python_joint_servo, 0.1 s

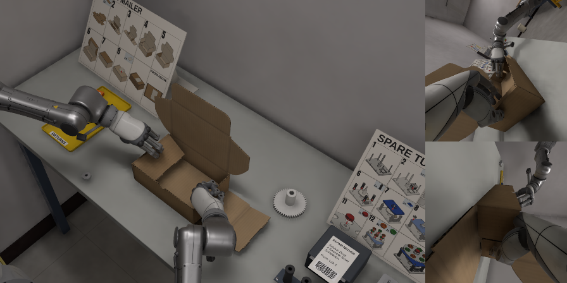R joints 16 28 -27 110 47 -38 -76, 671 -119 39, 85 13 -51, -6 99 15, 0, tips 17 41 133, 23 53 135, 6 55 135, -11 46 60. L joints 50 58 -67 112 70 -21 -29, 639 105 77, 42 -26 -87, -6 95 -31, 22, tips 16 -32 134, 26 -72 136, 7 -69 135, -11 -43 71. Torso joints 763. Base. Camera 61 -630 1202, 49 42 -76, 65 -76 0
right.servo_j([0.282, 0.486, -0.472, 1.916, 0.817, -0.661, -1.330])
right.gripper.move(0.000)
right.move_thumb(0.017, 0.041, 0.133)
right.move_index(0.023, 0.053, 0.135)
right.move_middle(0.006, 0.055, 0.135)
right.move_ring(-0.011, 0.046, 0.060)
left.servo_j([0.872, 1.011, -1.167, 1.959, 1.229, -0.369, -0.500])
left.gripper.move(0.022)
left.move_thumb(0.016, -0.032, 0.134)
left.move_index(0.026, -0.072, 0.136)
left.move_middle(0.007, -0.069, 0.135)
left.move_ring(-0.011, -0.043, 0.071)
torso.move(0.763)
base.move(0.000, 0.000, 0.000)

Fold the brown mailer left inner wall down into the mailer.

right.servo_j([0.262, 0.485, -0.486, 1.897, 0.825, -0.587, -1.399])
right.move_thumb(0.021, 0.073, 0.118)
right.move_index(0.021, 0.036, 0.128)
right.move_middle(0.005, 0.042, 0.126)
left.servo_j([0.759, 0.935, -1.098, 1.978, 0.831, -0.507, -0.338])
left.gripper.move(0.021)
left.move_thumb(0.015, -0.032, 0.135)
left.move_index(0.027, -0.070, 0.136)
left.move_middle(0.007, -0.068, 0.135)
torso.move(0.761)
